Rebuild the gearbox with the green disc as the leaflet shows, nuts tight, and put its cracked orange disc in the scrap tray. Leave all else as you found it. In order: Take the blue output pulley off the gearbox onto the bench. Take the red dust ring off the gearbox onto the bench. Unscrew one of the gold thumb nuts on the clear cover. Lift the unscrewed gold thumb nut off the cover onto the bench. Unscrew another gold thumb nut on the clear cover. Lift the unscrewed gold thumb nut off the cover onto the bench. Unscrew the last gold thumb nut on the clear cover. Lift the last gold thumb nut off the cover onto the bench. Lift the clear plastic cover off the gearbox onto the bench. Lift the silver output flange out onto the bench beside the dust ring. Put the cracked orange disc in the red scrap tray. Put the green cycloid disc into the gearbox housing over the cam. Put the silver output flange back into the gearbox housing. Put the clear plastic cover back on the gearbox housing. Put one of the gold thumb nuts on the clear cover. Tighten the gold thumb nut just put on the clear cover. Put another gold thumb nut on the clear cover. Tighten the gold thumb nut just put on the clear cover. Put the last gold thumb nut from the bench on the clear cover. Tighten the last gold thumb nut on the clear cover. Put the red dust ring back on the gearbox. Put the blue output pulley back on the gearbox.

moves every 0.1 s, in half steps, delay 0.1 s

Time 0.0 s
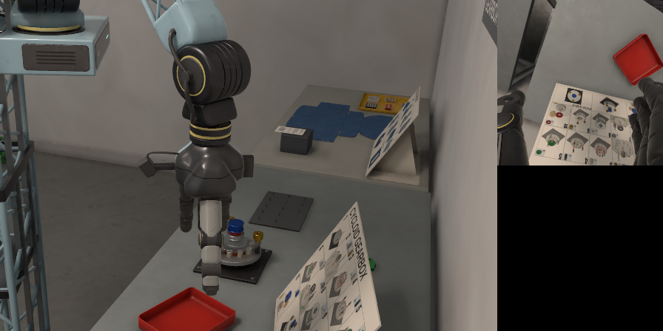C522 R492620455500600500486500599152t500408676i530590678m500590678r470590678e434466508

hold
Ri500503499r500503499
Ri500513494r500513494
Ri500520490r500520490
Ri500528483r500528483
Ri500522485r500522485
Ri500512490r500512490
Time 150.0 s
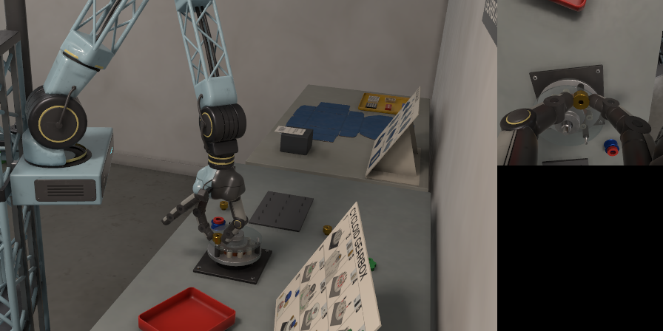C522 R492675567500600500403500524019t500479676i530626655m500521680r470627655e450509616

R500500500499396498500
R500500500499396498500
R499500498500396500500
R500500500500398500500
R500500500500398500500
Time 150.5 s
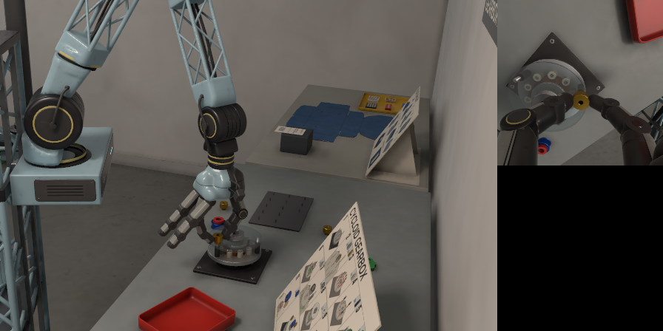C522 R492675568500600500422499438019t500479676i530626655m500521679r470627655e446506605

R499500498502396499500
R499500498502396499500
R499500498500398500500
R499498498499398498500e484494459
R502500499500398500500
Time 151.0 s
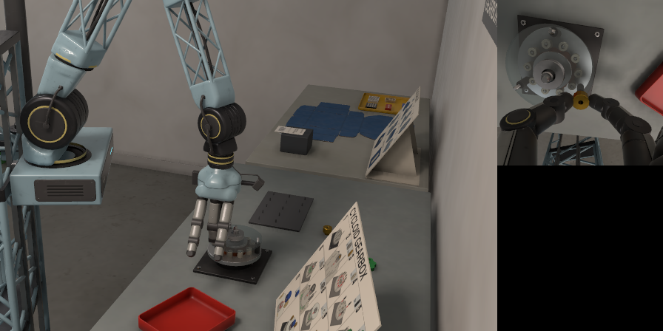C522 R491675568500600499510499401019t500479676i530626655m500521679r470627655e442504596

R501500498502398499500
R502500499502398499500
R501500498502396499500
R502500499500396500500
R502500499500398500500
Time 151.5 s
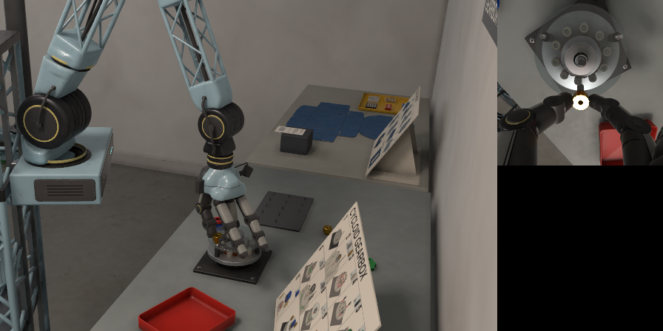C522 R491675567500600500580500440019t500479676i530626655m500521679r470627655e440504587

R502500499500398500500t500501500m500491498
R502500499500398500500
R502500499500396500500t500503499
R500500500502398499500t500505499m500489497
R498500501502398501500t500508497m500489496
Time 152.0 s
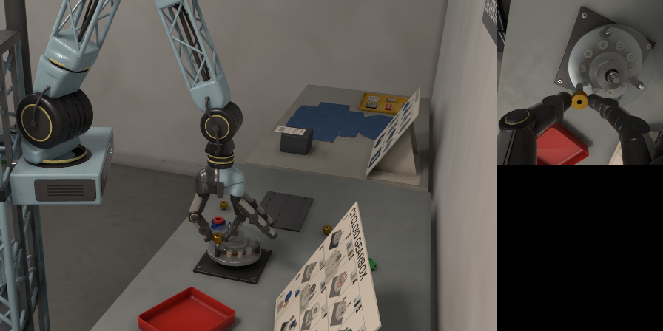C522 R492675567500600500597500526019t500477677i530626655m500519680r470627655e437504579

R498500501500398500500t500510497
R500502500500396500500
R499500498500396500500
R499500498500398500500
R500500500500398500500
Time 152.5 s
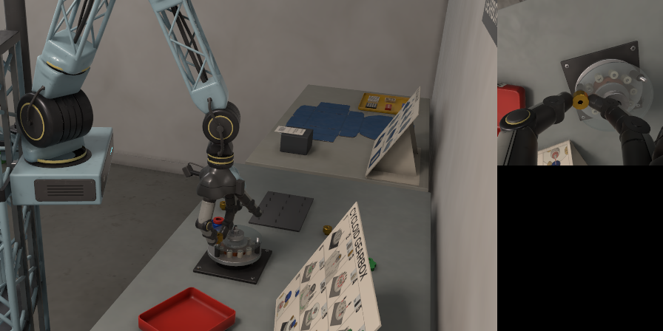C522 R491675567500600500530500595019t500479676i530626655m500521680r470627655e434504570

R500500500500398500500e488510456
R502502499500398500500
R499502498500398500500
R500500500500398500500
R500500500500396500500t500501499m500490497
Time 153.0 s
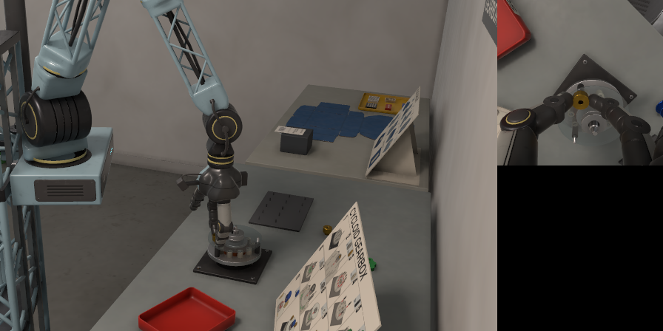C522 R492675567500600500451500587019t500479676i530626655m500521680r470627655e431507559

R500500500500396500500m500489496
R500502500500398500500t500502499
R500500500500398500500t500505498m500489496
R502500499500398500500t500507498m500489496
R501498498500404500500t500509497
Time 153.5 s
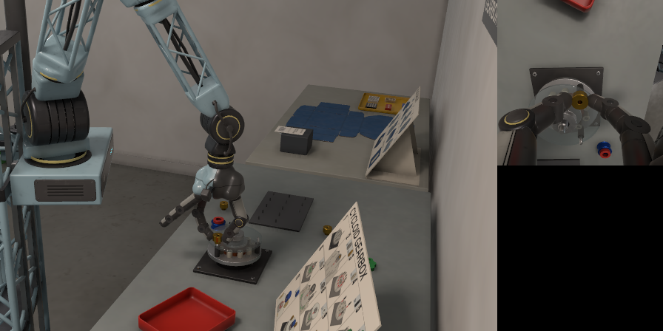C522 R491675567500600500401500515019t500477676i530626655m500520679r470627655e428511547

R500490500500438500500e478514458
R500478500e470504475
R500468500e466498482
R500468500t500502500m500492499
R500480500502500499500t500503500m500491498
